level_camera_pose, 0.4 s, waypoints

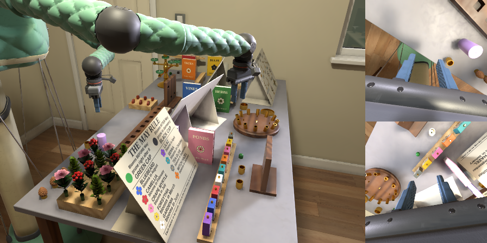R 225 447 1050, 0 100 0, -77 0 -64, 44. L -407 586 1245, 0 100 1, 10 1 -100, 44. Base. Camera 750, 0 47 88, 100 0 0
R556612512500600500423500436044 L398646561500600501510501400044 B500500500

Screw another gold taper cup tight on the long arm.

R560635490500600500465500407044 L389657535500600500498500400044
